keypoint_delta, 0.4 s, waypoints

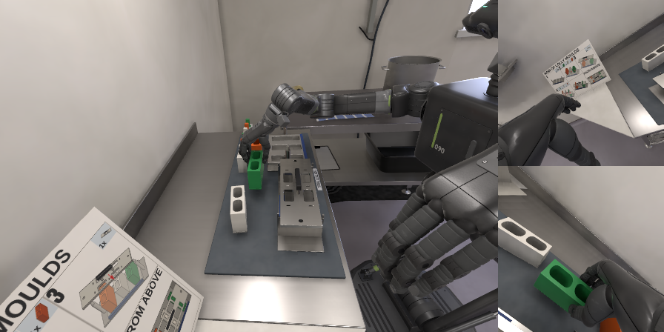R -10 430 709, 0 100 0, -100 0 2, 34, tips 16 20 124, 20 69 125, 3 68 125, -13 67 121, -28 65 110. L 183 232 172, 0 100 0, 99 0 11, 96, tips 15 12 123, 21 -106 124, 4 -106 125, -13 -107 122, -28 -104 102. Base. Camera 534, -4 54 84, 100 8 0

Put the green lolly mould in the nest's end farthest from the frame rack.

R516437545486501510518501486t500535489i500480494m501490497r500495499l500500500 L501500501499499499499499499
